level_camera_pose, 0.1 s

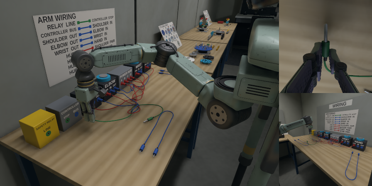R -205 461 674, 1 100 0, 35 0 94, 12. Base. Camera 547, 0 46 89, 100 0 0
R449615418501600500535500594012 B500500500

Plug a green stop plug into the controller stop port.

R439620417500600500545500589000
